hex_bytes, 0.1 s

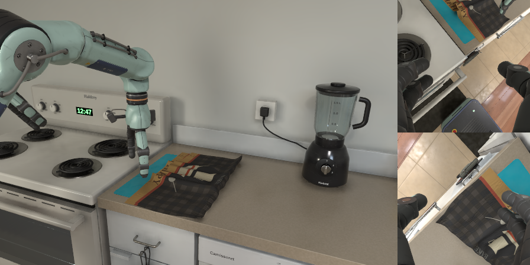R -172 386 873, 0 100 0, -32 0 95, 117, tips 0 -70 177, 15 70 178, -15 70 178. L -512 298 971, 64 76 10, 48 -29 -83, 108, tips 0 66 177, 15 -64 178, -15 -64 178. Camera 569, 0 32 95, 100 -1 0

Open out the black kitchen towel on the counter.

80B87685A8057E68BF4C38008148038007DB8038007DB8037EA7E58427B789A8706368007EF800800821800800821800
